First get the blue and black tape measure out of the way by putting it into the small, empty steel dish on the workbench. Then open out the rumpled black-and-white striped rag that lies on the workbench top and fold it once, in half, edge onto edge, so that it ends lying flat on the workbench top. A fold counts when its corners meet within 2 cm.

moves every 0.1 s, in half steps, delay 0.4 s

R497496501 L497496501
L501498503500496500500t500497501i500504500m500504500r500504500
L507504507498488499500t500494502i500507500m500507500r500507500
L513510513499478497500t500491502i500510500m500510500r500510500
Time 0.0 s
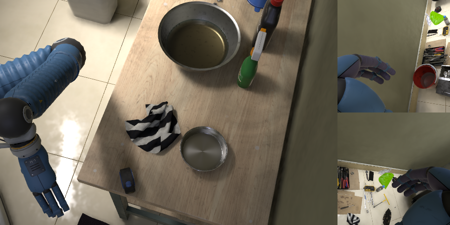C565 R364750194500600500547500412116t515473639i523611642m506611642r489611637e242733172 L435747311500600500453500588116t515527639i523389642m506389642r489388637e430774424

L519516518499468497500t500490501i500510500m500510500r500510500
L524518518499462497500t500492503i500510500m500511500r500510500
L528520519499462497500t500491501i500510500m500511500r500510500
L528520519499462497500t500489500i500511500m500511500r500511500
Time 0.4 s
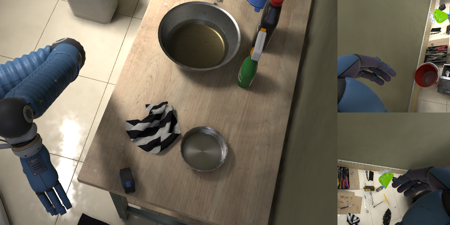C565 R365750194500600500547500412116t515473639i523611642m506611642r489611637e242733173 L436748311500600500448500585112t515522640i523395642m506395642r490394637e430775424

L525520519499462497500t500495498i500511500m500510500r500511500
L525518519501462496500t500497499i500505500m500505500r500505500
L525518519501462496500t500495500i500504500m500504500r500504500e490500515
L525520519498462496500t500492499e488500514
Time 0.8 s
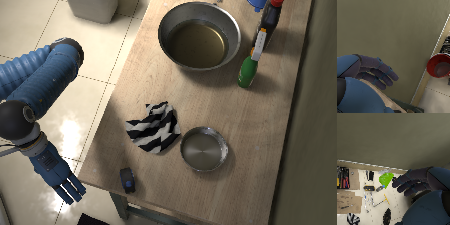C565 R365750194500600500547500412116t515473639i523611642m506611642r489611637e242733173 L443754316502600499425502566081t515507643i523410642m506411642r490410637e427778427

L525520519498462496500t500499501i500503500
L525520519499462497500t500486503i499511499m500506499
L527518518501462496500t500503498i501500500m500501500
L527518518501462496500t500500498i500497500m500499500
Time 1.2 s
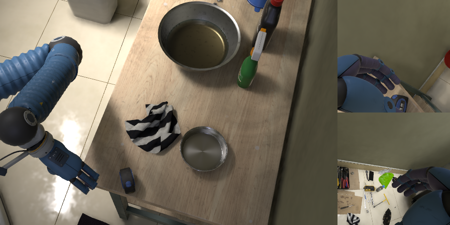C565 R365750194500600500547500412116t515473639i523611642m506611642r489611637e242733173 L450759320504600499409504542070t515502643i523417642m506417642r490417637e426779429

L525520519499462497500t500502499i500498500m500499500
L524518518499464497500t500499500i500498500m500499500
L520514516499470497500t500499500m500499500e497486505
L518512512499474497500e493468514
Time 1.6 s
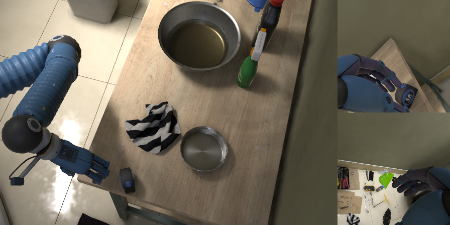C565 R365750194500600500547500412116t515473639i523611642m506611642r489611637e242733173 L455763323506600500402506518063t515499643i523422642m506420642r490417637e425780430

L514512512499474497500e491462520
L512514511501476498500e492458519
Re508502503 L511514509501476498500e494456513
L511522509499482497500
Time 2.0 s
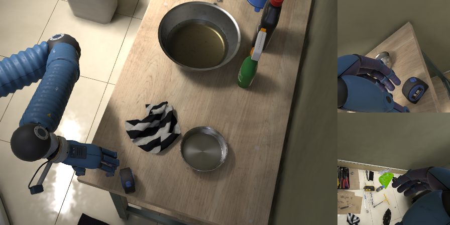C565 R365750194500600500547500412116t515473639i523611642m506611642r489611637e242733173 L461767327507600501400507493066t515500643i523418642m506419642r490417637e425779431

L509540508499490497500e489510512
R496500502 L506548506500496500500e492530504
L502538501e497532498
L497518501e496516502
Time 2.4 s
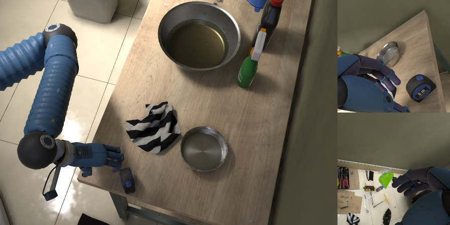C565 R364749194500600500547500412116t515473639i523611642m506611642r489611637e242732173 L465772329508600502404509475066t515500643i523418642m506418642r490417637e422769435

Le498508499
hold
hold
hold
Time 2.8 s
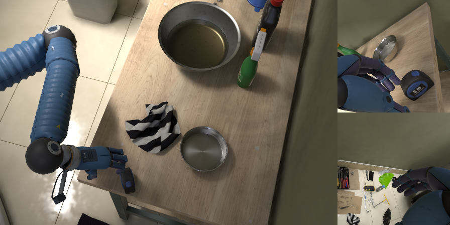C565 R365749194500600500547500412116t515473639i523611642m506611642r489611637e242733173 L466780329508600502404508473066t515500643i523418642m506418642r490417637e421774436

hold
hold
L496492502
hold
hold
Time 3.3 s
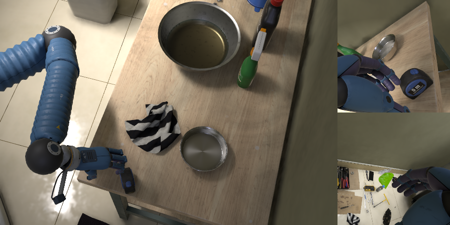C565 R364750194500600500547500412116t515473639i523611642m506611642r489611637e242733172 L466781330508600502404509473066t515500643i523418642m506418642r490417637e421775436

hold
L518498498502498489500e504502493
L539500495507498478500e509508487
L548502493508498474500e509512487
L547502495507498476500e506512492
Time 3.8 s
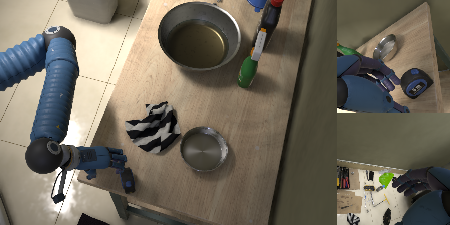C565 R364750194500600500547500412116t515473639i523611642m506611642r489611637e242733172 L465781330508600502404509473066t515500643i523418642m506418642r490417637e421775436

L538514497506498480500e502508497
L528520497504500483500t500499500i500502500m500501500r500502500
L513534499502500489500t500495500i500505500m500505500r500505500e494512506
L502538501t500494501i500506500m500506500r500506500e493522503
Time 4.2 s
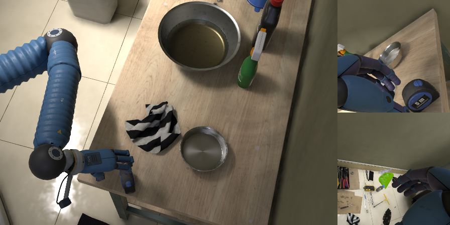C565 R364750194500600500547500412116t515473639i523611642m506611642r489611637e242733172 L475782329522597507407523472066t515500643i523418642m506418642r490417637e423778434

L497536501t500492501i500508500m500508500r500508500
L497532501t499491501i500509500m500509500r500509500
L497518501t500489500i500510500m500510500r500511500
Lt500489500i500511500m500511500r500511500
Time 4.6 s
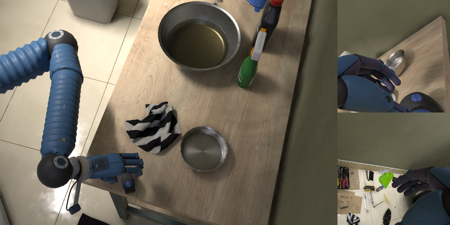C565 R364750194500600500547500412116t515473639i523611642m506611642r489611637e242733172 L480788328531595510410533472059t515496643i523421642m506421642r490421637e422780434

Lt500498500i500507500m500506500r500501500
Lt500494501i499503499m500500499r500502499
Lt500486501i498506497m500501498r500503499
Lt500478501i498509496m500503498r500503499
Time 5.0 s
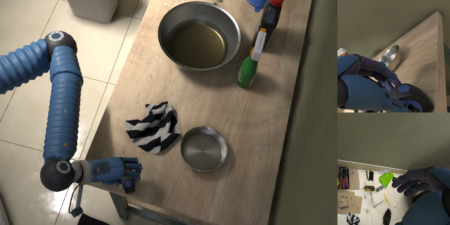C565 R364750194500600500547500412116t515473639i523611642m506611642r489611637e242733172 L481794328531594509410533472038t515485644i523432642m506432642r490432638e421782435

L497492501t500481500i499510496m500505498
L497476501t500483500i499514496m500508498r500505498
L499456502
L499430502
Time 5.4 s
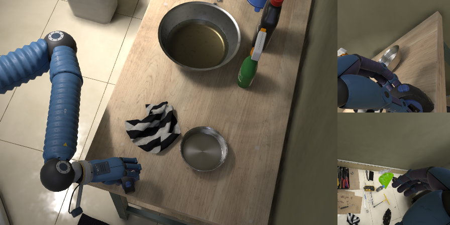C565 R364750194500600500547500412116t515473639i523611642m506611642r489611637e242733172 L481794328532594509410533472034t515482645i523433642m506432642r489432638e421782435

L505414503t499483499i499513496r501504499
L527414513e514482486
L553432526500498500500
L576460534
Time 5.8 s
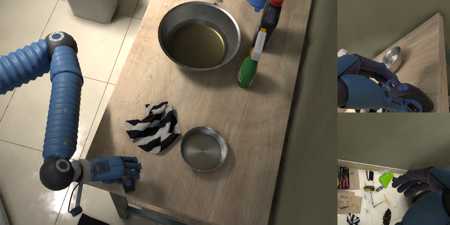C565 R364750194500600500547500412116t515473639i523611642m506611642r489611637e242733172 L481788328531595509410533472032t515480646i523433642m506433642r489433638e422781434

L590482539501498498500
L596492543501498498500e498500503
L595494545501496498500e500496500
L595494545e502496497
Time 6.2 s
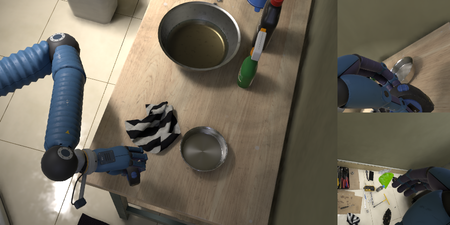C565 R364750194500600500547500412116t515473639i523611642m506611642r489611637e242733172 L489773332531595509410532472032t515481645i523433642m506433642r490432638e424779431

L596494543499498497500e505490496
L596496543499498497500
L595498542501498498500
L593498541499496497500
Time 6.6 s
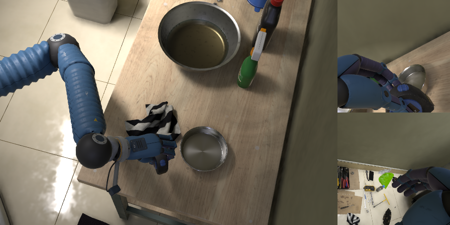C565 R364750194500600500547500412116t515473639i523611642m506611642r489611637e241733172 L510773340530595511410532470032t515481645i523433642m506433642r490432638e424779431

L583506539
L551520525e506488494
L516526508
L497518501
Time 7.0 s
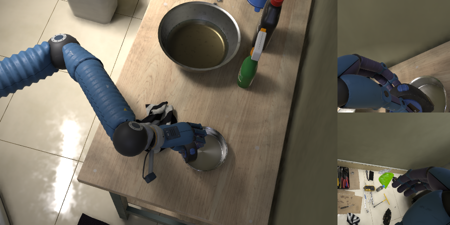C565 R364750194500600500547500412116t515473639i523611642m506611642r489611637e242733172 L531773349529595511410531469032t515481645i523433642m506433642r490432638e427777429

hold
hold
hold
L494516501
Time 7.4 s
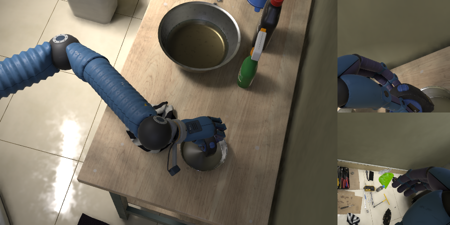C565 R365750195500600500547500412116t515473639i523611642m506611642r489611637e242734172 L541778353530595511411532467032t515481645i523433642m506433642r490432638e427776429

L490536501
L490542501
L493534500t500487500i499509497m500505498r500503499
L494524501t500496500i500503499m500502499r500501500
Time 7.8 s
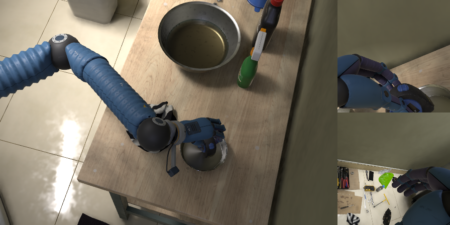C565 R364750194500600500547500412116t515473639i523611642m506611642r489611637e242733172 L541779353531595511411533468032t515481645i523433642m506433642r490432638e426777430

L494512501t500501500i500499500m500499500r500499500
L496502499
Lm500499500r500499500
Lt499500500i500499500m500499500r500499500
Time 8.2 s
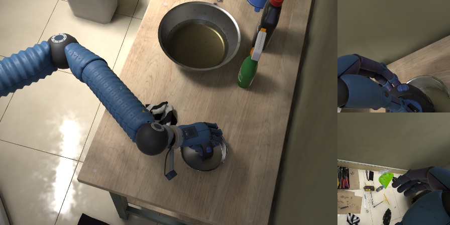C565 R364750194500600500547500412116t515473639i523611642m506611642r489611637e242733172 L540789353531595511411532467033t515481645i523433642m506433643r490432638e424779432

Lt500502500i500497500m500497500r500497500
Lt500507500i500493500m500494500r500494500
Lt501511499i500493500m500493500r500494499
Lt500510498i500496499m500496499
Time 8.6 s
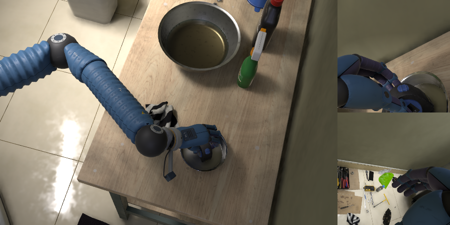C565 R364750194500600500547500412116t515473639i523611642m506611642r489611637e242733172 L539790353531595511411533467037t515484645i523431643m506431643r490430638e424779432

Lt500504499i500499500
L497480501t500499500
L497464501
L496444502
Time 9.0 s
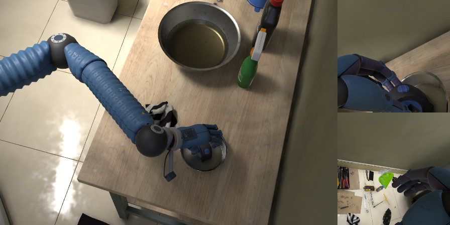C565 R364750194500600500547500412116t515473639i523611642m506611642r489611637e242733172 L539790353531595511411532467055t515494644i523424642m506424642r490424637e424779432

L494432506i500502500m500501501r500501500
L481434521500498500500t500496500i500506499m500505500r500505500
L464450539499494502500t500492500i500509499m500508500r500508500
L449478558499492502500t500490501i500510500m500510500r500510500
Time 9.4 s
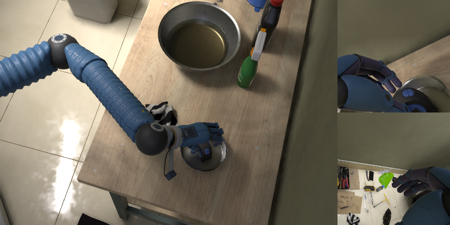C565 R364750194500600500547500412116t515473639i523611642m506611642r489611637e242733172 L539786353531595511411532467054t515494644i523424643m506424642r490423637e424779431

L440502568501490503500t500489500i500511500m500511500r500511500
L437516573501490503500t500489500i500511500m500511500r500511500e453538545
L438520567499490502500t500489500i500511500m500511500r500511500e451536544
L455534549t500495500i500505500m500505500r500505500e458532534
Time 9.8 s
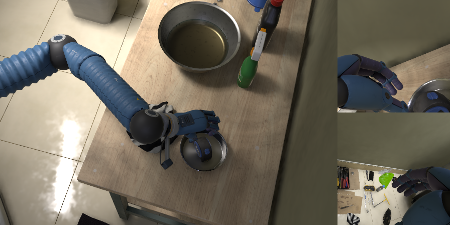C565 R364750194500600500547500412116t515473639i523611642m506611642r489611637e242733172 L533775360530595511412532464038t515486644i523433642m506432642r490432637e423782433

L474548528502496501500t500495500i500503500m500504500r500504500e470524523
L488544511t500498500m500501500
L495534504t500492500i499505499m500503499
L497516501t500499500i500501500m500501500
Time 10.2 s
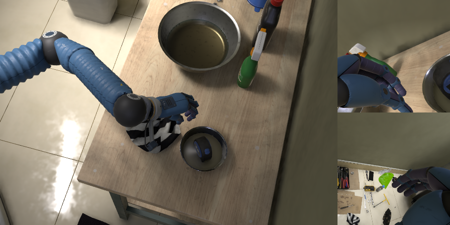C565 R364750195500600500547500412116t515473639i523611642m506611642r489611637e241733172 L522780374528595513414531459013t515473644i523446642m506445642r490445637e412791442

Lt500497499i500502499m500502499
Lt500502499i500498500m500499500
L497494501t500501500i500499501
hold
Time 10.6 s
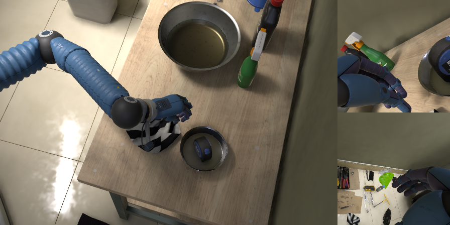C565 R365750194500600500547500412116t515473639i523611642m506611642r489611637e242733172 L520789376527595514415531458004t515468645i523449642m506448642r490446637e409793444

hold
L497514501
L497532501
L497540501
L498536499e490504508
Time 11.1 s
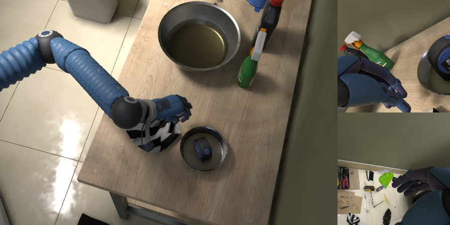C565 R364750194500600500547500412116t515473639i523611642m506611642r489611637e242733172 L520789376527595514415531458007t515470644i523447643m506447642r490446637e409793444

L498522499
hold
hold
hold
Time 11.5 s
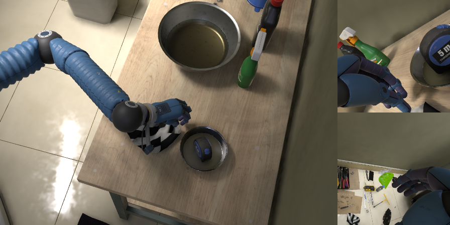C565 R364750194500600500547500412116t515473639i523611642m506611642r489611637e242733172 L520796375527595514415531458007t515470644i523447643m506447642r490446637e408795445

hold
L497498501
L497500501
L496502502
L496504502
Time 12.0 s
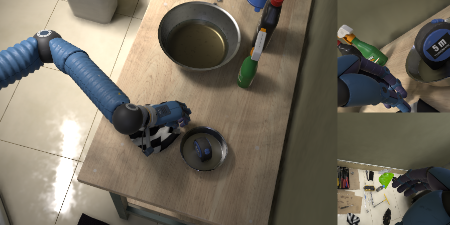C565 R364750194500600500547500412116t515473639i523611642m506611642r489611637e242733172 L520798375527595514415531458007t515470644i523447643m506447642r490446637e407795446

L497506501
L497506501
L497506501
L497506501
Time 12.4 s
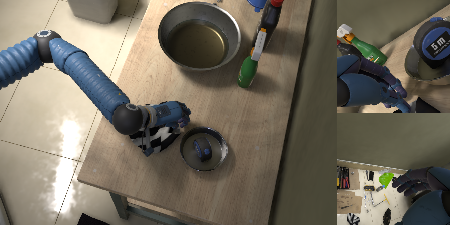C565 R364750194500600500547500412116t515473639i523611642m506611642r489611637e242733172 L520799375527595514415531458007t515470644i523447643m506447642r490446637e407796446

L497506501
L497494501
L499494502
Lt500502500
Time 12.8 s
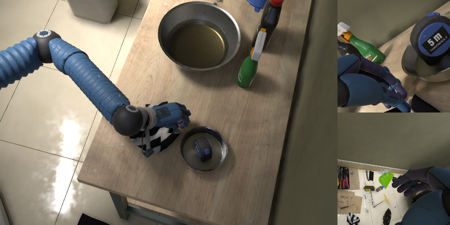C565 R364750194500600500547500412116t515473639i523611642m506611642r489611637e242733172 L520801375528595514415531458007t515469644i523447643m506447642r490446637e406796446

hold
hold
hold
L504496505
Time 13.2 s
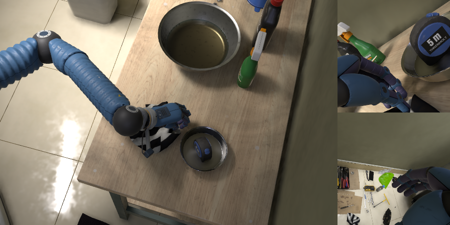C565 R365750194500600500547500412116t515473639i523611642m506611642r489611637e242733172 L520801375527595514414531458007t515470644i523447643m506447642r490446637e406796446

L519496515
L538496526
L558498536
L571498545
L573498553
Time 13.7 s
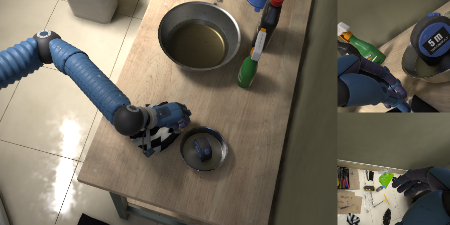C565 R364750194500600500547500412116t515473639i523611642m506611642r489611637e242733172 L522801376527595514414531458008t515470644i523447643m506447642r490446637e406796446

L570498557
L569498558
L564498555
L549498545
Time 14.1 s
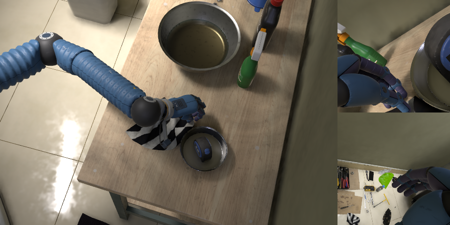C565 R364750194500600500547500412116t515473639i523611642m506611642r489611637e242733172 L536801385527595514414530458008t515470644i523447643m506447642r490446637e410796443

L532498531t500499499
L514498514
L504496505
Lt500503500
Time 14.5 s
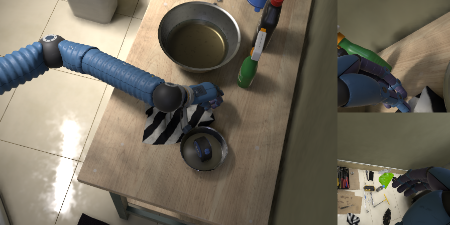C565 R364750194500600500547500412116t515473639i523611642m506611642r489611637e242733172 L549801395527595513414530458008t515470644i523447643m506447642r490446637e413795441

Lt499504500
hold
Lt499503500
Lt500503500
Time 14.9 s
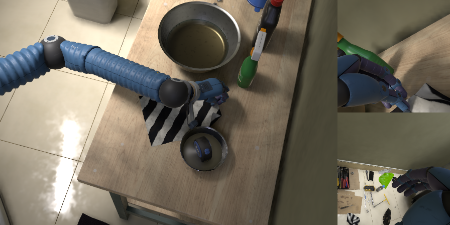C565 R364750194500600500547500412116t515473639i523611642m506611642r489611637e242733172 L553801398527595514414530458004t515467644i523447643m506447642r490446637e414794439

Lt500503500
Lt500503500
L497492501
L497478501t500503500e507488497
L496460499t500502500e509482497
L494442498t500499500
L484436494499500502500t500502500i500496499m500497500r500497500
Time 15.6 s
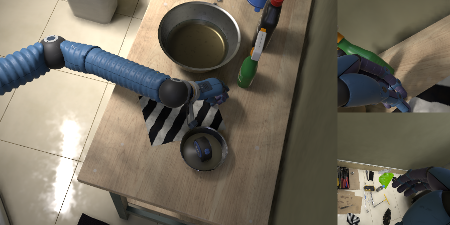C565 R364750194500600500547500412116t515473639i523611642m506611642r489611637e241733172 L552801398527595514415531458008t515470644i523447643m506447642r490446637e414794439

L462442482497500505500t500506500i500493499m500494500r500493500
L439456469493498510500t500508500i500491500m500492500r500492500
L423476460493498514500r500494500e498498503
L415488455492498516500e493502507
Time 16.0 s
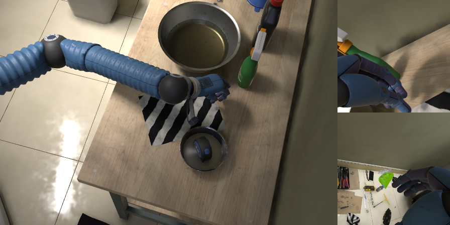C565 R364750194500600500547500412116t515473639i523611642m506611642r489611637e241733172 L552793397527595514414531458009t515471644i523447643m506447642r490446637e415792439

L410494454491498518500t500502500e492510504
L410496454491498518500e494512501
L411494453492498519500e497506501
L410494451492498519500e497508501
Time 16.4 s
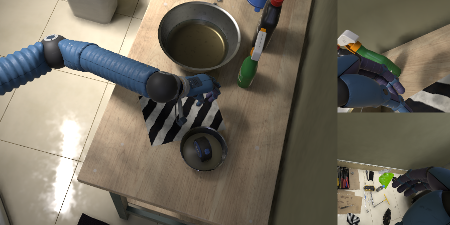C565 R364750194500600500547500412116t515473639i523611642m506611642r489611637e241733172 L536786389519598509413521456024t515478644i523438642m506438642r490437637e414792440

L410494451491498518500e499508497
L418496457492500516500e499508497
L433496467493500514500
L454498479495500511500
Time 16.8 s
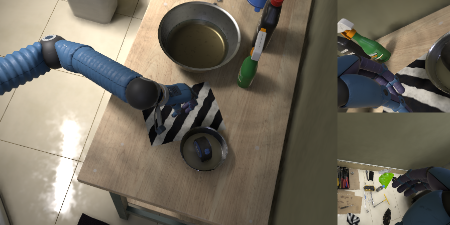C565 R364750195500600500547500412116t515473639i523611642m506611642r489611637e241733172 L519786380508600504412509454026t515479644i523438642m506438642r490437637e413794440

L476496489
hold
hold
hold
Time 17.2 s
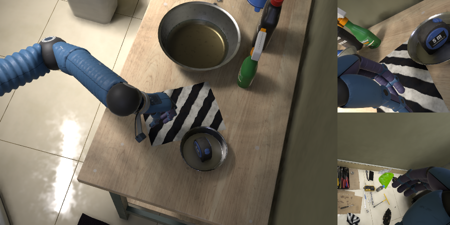C565 R364750194500600500547500412116t515473639i523611642m506611642r489611637e242733172 L503786371498600498412497453026t515479644i523438642m506438642r490437637e412797440

L496502517502498497500
L493508536506498492500
L488516557509496487500
L484522571509496482500e441532542
L484530574511496481500
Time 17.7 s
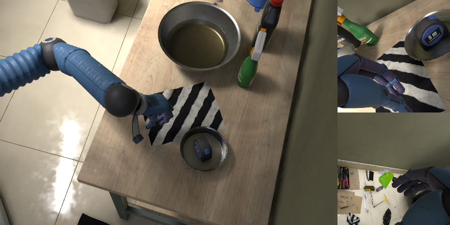C565 R364750194500600500547500412116t515473639i523611642m506611642r489611637e242733172 L502786371497600498412497453026t515479644i523438642m506438642r490437637e412798440

L486534568512496482500
L490536544508498488500
L494536520
L498530506e483510508
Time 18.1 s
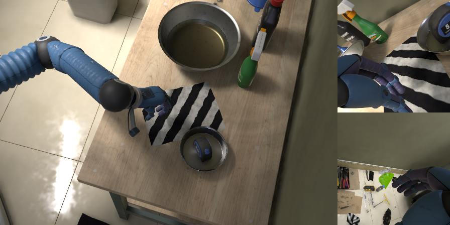C565 R364750195500600500547500412116t515473639i523611642m506611642r489611637e242733172 L500790384508600504413509451026t515479644i523438642m506438642r490437637e400804448

L499522502e488506507
L497508501e496502502
hold
L497498501
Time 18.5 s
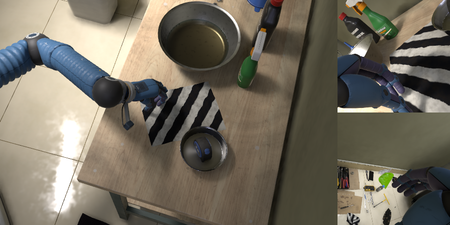C565 R364750194500600500547500412116t515473639i523611642m506611642r489611637e242733172 L499798392514599509415517451026t515479644i523438642m506438642r490437637e393809451

hold
hold
hold
L496498499t500501500
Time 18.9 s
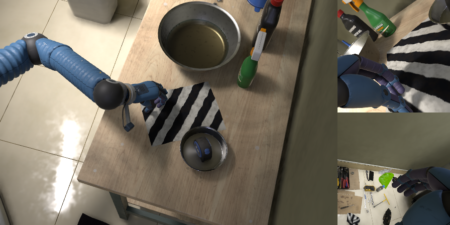C565 R364750194500600500547500412116t515473639i523611642m506611642r489611637e242733172 L499801392514599509415517451025t515478644i523438642m506438642r490437637e392809452

L487496494500498500500
L473496487500494500500t500502500
L458498477501492498500
L448498470501490498500
L444498465500490500500
L445498460499490502500t500503500
L450498457499490502500
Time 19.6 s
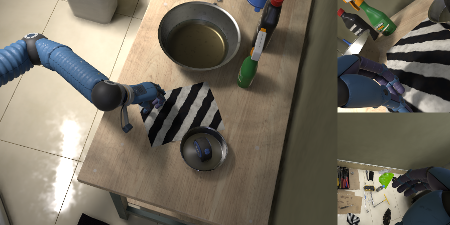C565 R364750194500600500547500412116t515473639i523611642m506611642r489611637e242733172 L496801390514599509416517448025t515478644i523438642m506438642r490437637e392810452

L452496453500492500500
L453498452500492500500
L455498453500492500500
L462498460501494503500
